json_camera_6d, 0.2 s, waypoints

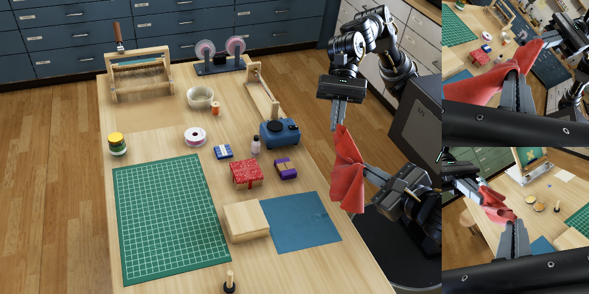R 275 -50 955, -19 95 -24, -98 -15 16, 2. L 321 52 884, -44 -40 81, 71 -70 4, 2. Camera 1816, 0 -73 -68
{"right": {"position": [0.275, -0.050, 0.955], "rotation": [-0.115, -0.269, -0.956, -0.975, -0.153, 0.161], "gripper": 0.002}, "left": {"position": [0.321, 0.052, 0.884], "rotation": [-0.547, -0.593, -0.590, 0.713, -0.700, 0.043], "gripper": 0.002}}

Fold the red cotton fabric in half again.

{"right": {"position": [0.274, -0.049, 0.955], "rotation": [-0.116, -0.269, -0.956, -0.975, -0.153, 0.161], "gripper": 0.004}, "left": {"position": [0.321, 0.053, 0.884], "rotation": [-0.537, -0.601, -0.592, 0.719, -0.693, 0.051], "gripper": 0.004}}
